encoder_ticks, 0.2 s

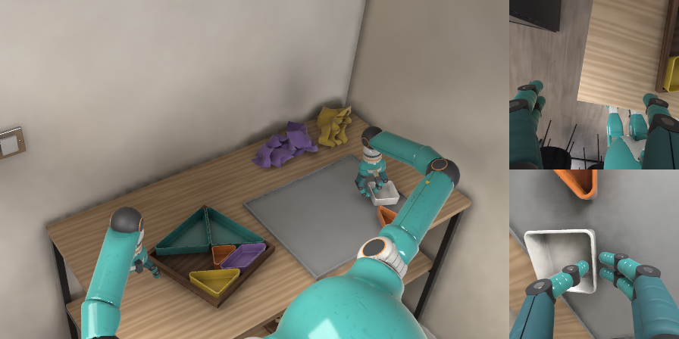R joints 87 114 -78 85 102 -79 -63, 387 -652 40, -10 -15 -98, 55 81 -18, 14, tips 0 -16 145, 12 15 147, -12 15 147. L joints 126 86 -70 106 -68 104 -38, 468 275 210, 0 0 -100, 0 -100 0, 126, tips 0 75 145, 12 -74 147, -12 -74 147. Torso joints 356. Base. Camera -380 828 1469, 50 -57 -65, -71 -70 7
3039,3350,1163,3013,3208,1154,1334,14,0,-16,145,12,15,147,-12,15,147,3484,3029,1256,3258,1274,3234,1621,126,0,75,145,12,-74,147,-12,-74,147,356,0,0,2048

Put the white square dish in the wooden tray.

3039,3350,1163,3013,3208,1154,1334,6,0,-11,145,12,10,147,-12,10,147,3484,3029,1256,3258,1274,3234,1621,126,0,75,145,12,-74,147,-12,-74,147,356,0,0,2048
